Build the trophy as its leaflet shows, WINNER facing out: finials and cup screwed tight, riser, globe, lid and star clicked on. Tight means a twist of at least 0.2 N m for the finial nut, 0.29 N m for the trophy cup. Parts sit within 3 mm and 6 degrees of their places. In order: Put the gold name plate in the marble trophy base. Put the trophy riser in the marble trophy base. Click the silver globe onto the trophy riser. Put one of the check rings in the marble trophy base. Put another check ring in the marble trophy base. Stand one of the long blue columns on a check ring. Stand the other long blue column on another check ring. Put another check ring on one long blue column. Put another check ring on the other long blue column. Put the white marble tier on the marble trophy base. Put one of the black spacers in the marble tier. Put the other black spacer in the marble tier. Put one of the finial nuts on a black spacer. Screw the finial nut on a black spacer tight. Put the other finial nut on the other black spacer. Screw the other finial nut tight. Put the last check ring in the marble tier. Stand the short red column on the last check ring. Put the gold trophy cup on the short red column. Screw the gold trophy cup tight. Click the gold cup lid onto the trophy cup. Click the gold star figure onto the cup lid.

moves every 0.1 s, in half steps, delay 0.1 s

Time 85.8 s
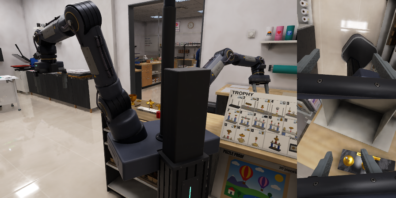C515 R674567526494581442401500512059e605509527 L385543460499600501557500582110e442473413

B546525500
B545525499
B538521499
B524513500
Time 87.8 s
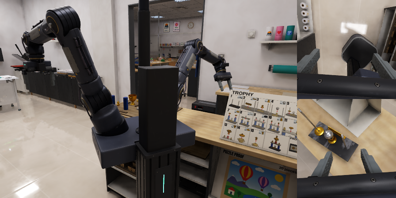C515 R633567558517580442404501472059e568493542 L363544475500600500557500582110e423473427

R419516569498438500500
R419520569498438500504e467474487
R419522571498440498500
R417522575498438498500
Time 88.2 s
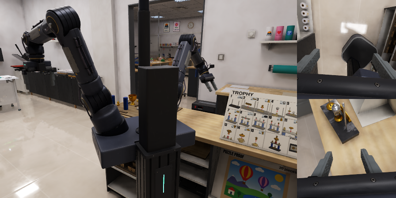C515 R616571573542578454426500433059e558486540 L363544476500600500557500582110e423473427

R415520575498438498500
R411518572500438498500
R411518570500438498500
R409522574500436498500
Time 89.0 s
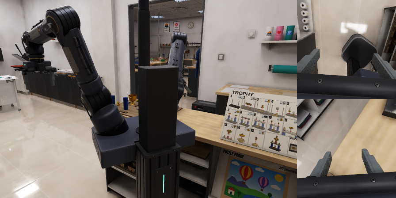C515 R578580604565576504506500400063e545484543 L363544476500600500557500582110e423473427

R409520574500438498500
R411520572502440500500
R403520572502436500500
R402520565502438498500
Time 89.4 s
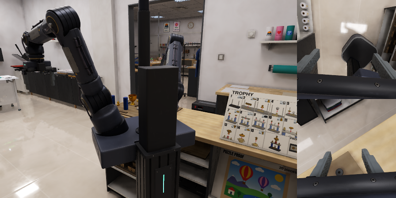C515 R559585620558575532548500413063e541487547 L363544475500600500557500582110e423473426

R404520568504438498500
R405520570504438498500
R409518572502438500500
R405520576502436500500
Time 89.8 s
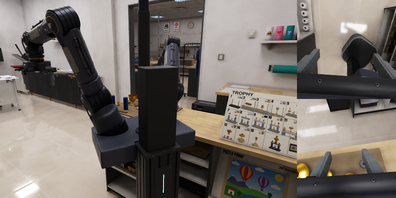C515 R539590634540573555581500442063e536490551 L363544475500600500557500582110e423473426

R405520574504436500500
R401520573504436500500
R403518570504438500500
R401520569504438500500e512558543
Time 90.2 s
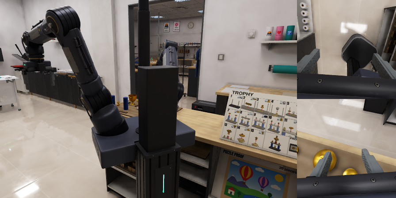C515 R516595651508572569599500489063e533499560 L363544475500600500557500582110e423473426

R408520560504444500500e534568545
R421520553504450502500
R423520549502450502500
R423522547502450502500
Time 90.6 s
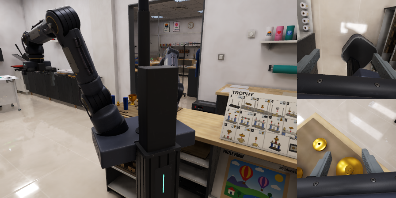C515 R498599662483571568597500524063e539510567 L363544475500600500557500582110e423473426

R425524547504452502500
R428526546504460502500
R432528542502468502500
R453532528500482502500
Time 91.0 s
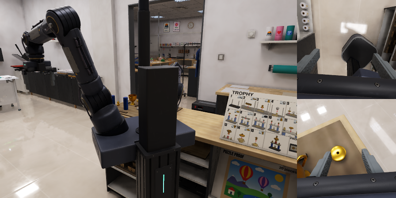C515 R480605673460570559582500557063e544542577 L363544476500600500557500582110e423473426

R479536514
R496520504
hold
R502498498
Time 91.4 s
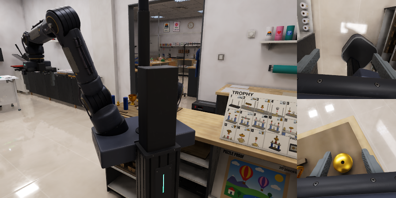C515 R475611676456570556579500561063e540549578 L363544476500600500557500582110e423473426

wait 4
R502498498
hold
hold
hold
R495510489502498500500
R488522481502496502500
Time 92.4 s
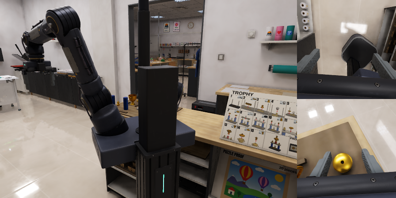C515 R476611676456570556579500561063e540549578 L363544475500600500557500582110e423473426

R489530483
R499528494
R502518498
hold
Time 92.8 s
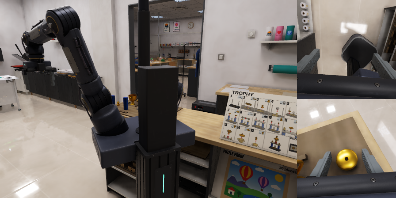C515 R474616674454569556578500563063e541551578 L363544475500600500557500582110e423473426

R500498498
R500498498500500500460
R500498498500500500460
R500498498500500500460
hold
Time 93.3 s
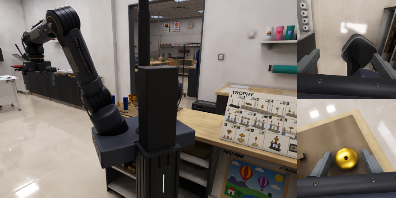C515 R474617674454569556578501563062e541552578 L363544475500600500557500582110e423473426

R502498498500500500460
R502498498500500500490
R502494498500500500490
R500472498500500500490
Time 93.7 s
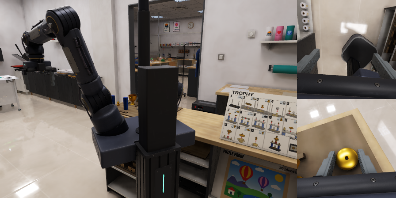C515 R474617674454569556578501563046e541552578 L363544475500600500557500582110e423473426

R500448500
R500444498
R498456496
R498474496
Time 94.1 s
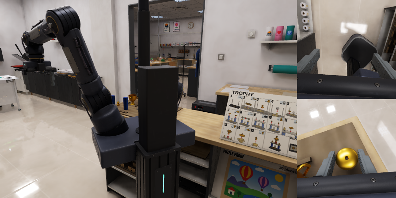C515 R474609674455569556578501563046e541547578 L363544475500600500557500582110e423473426

R500488498e502502500
hold
hold
hold
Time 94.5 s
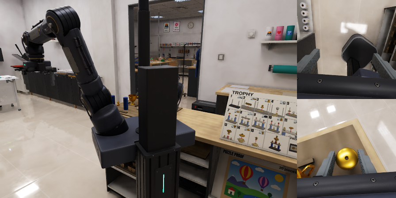C515 R474607674454569556578501563046e542545577 L363544475500600500557500582110e423473426

hold
R511476489502502500500
R524452476502506500500
R550438462500518500500
R571444452498532500500
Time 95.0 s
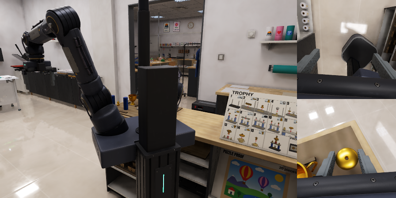C515 R477601671456569558580500560046e545539576 L363544476500600500557500582110e423473426

R583454443498542498500
R586466440500542498500e467362443
R586470440500540500500e451382441
R584474439500538500500e453406444
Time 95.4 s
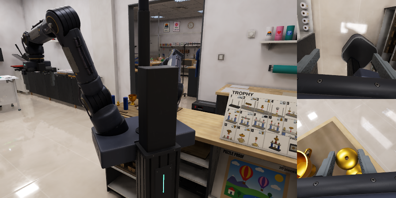C515 R496591658476569569595500533046e543505563 L363544475500600500557500582110e423473426

R584476437498540500500e487430449
R587480432498542500500e522452454
R593478428500542500500
R597478428502542500500
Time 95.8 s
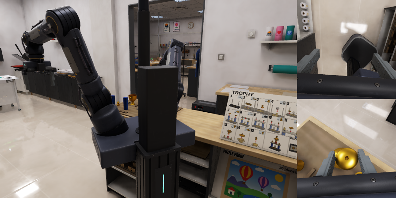C515 R514587645497569572600500504046e544492552 L363544475500600500557500582110e423473426

R599478429500544500500
R597480430500546498500
R595482432500544498500
R595482432500544500500
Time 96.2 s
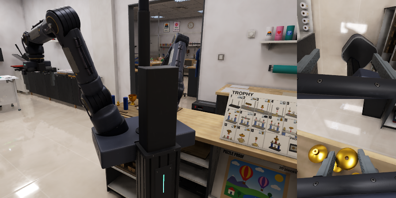C515 R534583630519569570596501473046e549485542 L363544475500600500557500582110e423473427

R597482430498544500500
R591482430498544498500
R589482430500544498500
R595478426500544498500
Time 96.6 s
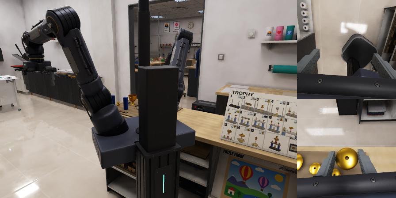C515 R551579618537569562585500448046e552481535 L363544475500600500557500582110e423473427

R597476424500544500500
R595480422500544500500
R591482424500544500500
R589480424498544500500
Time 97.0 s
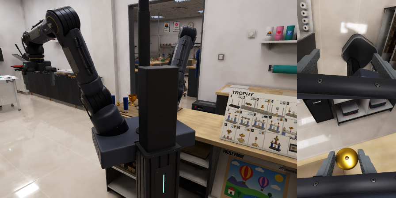C515 R573575601556569546562501422046e555477523 L363544475500600500557500582110e423473427

R591478422498544500500
R591478422500544500500
R591478422500544498500
R585482421500544498500
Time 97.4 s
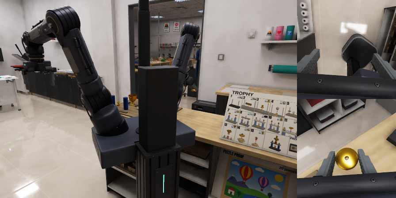C515 R590571586566569528538501408046e557475517 L363544475500600500557500582110e423473427

R587484422500544500500
R591484422500544500500
R591482422500544500500
R589482422500544500500
